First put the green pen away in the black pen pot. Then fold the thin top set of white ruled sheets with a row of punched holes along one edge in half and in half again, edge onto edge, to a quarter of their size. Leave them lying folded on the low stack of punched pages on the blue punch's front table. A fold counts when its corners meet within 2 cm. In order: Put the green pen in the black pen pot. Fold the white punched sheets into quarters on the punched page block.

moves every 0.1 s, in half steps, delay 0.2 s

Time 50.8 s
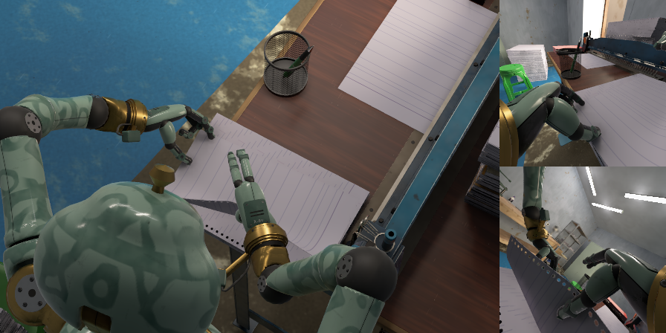C565 R502801382484576562493436577081t513490603i518589604m503590605e538738321 L483821406557569455438500422031t513491604i513431605m505463562e424752377

R531524550482522493500 Lt495502500
R528528544485520491500e479524516 Li499499500
R523530538488514492500e492538517
R520530530494508496500t499500500e498540514 Lt495502500
R516528521499504498500e505540511
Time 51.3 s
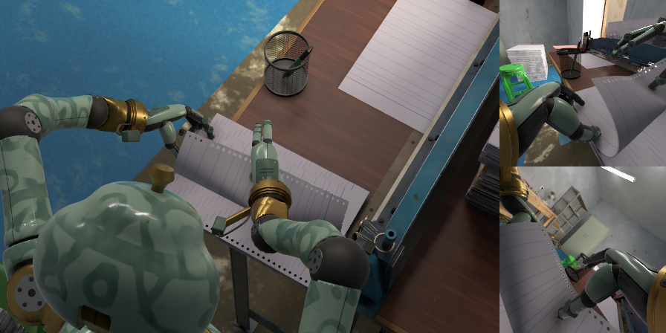C565 R511807396501587549505451587081t513490603i518589604m503590605e532741325 L483821406557569455438500422031t513491604i513431605m505463562e424752377

R511526515499502498500t499500499e506538508
R508520508
R504512500t500501499 Li499498500
R502506499t500501500 Lt494502500
Rt500503501
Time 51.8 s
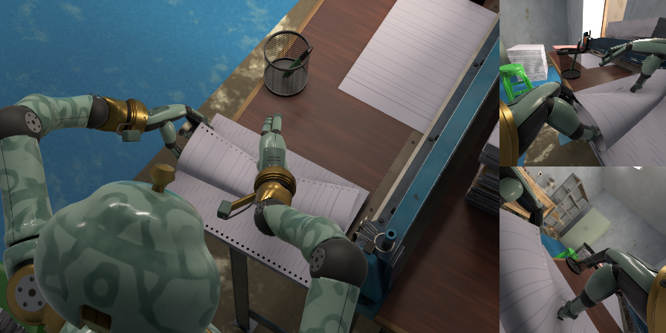C565 R514814401504589546507454588081t513490602i518589604m503590605e533748326 L483821406557569455438500422031t513491605i513431605m505463562e424752377

Rt500504501
R501502497t501505501
Rt501504501
Rt501502501
Rt501500500
